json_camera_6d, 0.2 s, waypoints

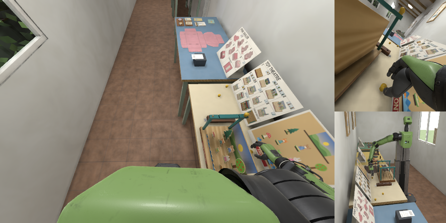R 547 246 693, 0 35 94, -3 -94 35, 34, tips 15 23 125, 24 71 126, 6 71 125, -10 40 66. Base. Camera 1576, 0 -51 -86
{"arm": {"position": [0.547, 0.246, 0.693], "rotation": [-1.000, 0.025, -0.011, -0.028, -0.936, 0.352], "gripper": 0.034, "thumb": [0.015, 0.023, 0.125], "index": [0.024, 0.071, 0.126], "middle": [0.006, 0.071, 0.125], "ring": [-0.010, 0.040, 0.066]}, "base": [0.000, 0.000, 0.000]}

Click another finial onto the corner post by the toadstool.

{"arm": {"position": [0.547, 0.260, 0.716], "rotation": [-1.000, 0.025, -0.012, -0.027, -0.936, 0.352], "gripper": 0.034, "thumb": [0.015, 0.023, 0.125], "index": [0.024, 0.071, 0.126], "middle": [0.006, 0.072, 0.126], "ring": [-0.010, 0.040, 0.066]}, "base": [0.000, 0.000, 0.000]}
